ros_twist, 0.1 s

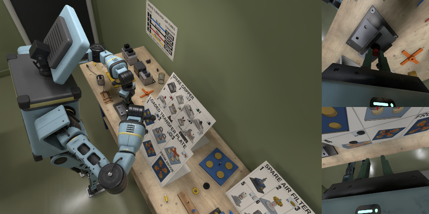R 325 -347 171, 0 0 -100, 0 -100 0, 31. L 414 -45 93, 1 0 -100, 87 50 1, 18. Base. Camera 81 -879 1170, 36 50 -79, 86 -51 6

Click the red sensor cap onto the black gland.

right_twist: {linear: {x: 0.000, y: 0.000, z: 0.000}, angular: {x: 0.00, y: 0.00, z: 0.00}}
right_gripper: {position: 0.031}
left_twist: {linear: {x: 0.000, y: 0.000, z: -0.025}, angular: {x: 0.00, y: 0.00, z: 0.00}}
left_gripper: {position: 0.000}
cmd_vel: {linear: {x: 0.000, y: 0.000}, angular: {z: 0.00}}
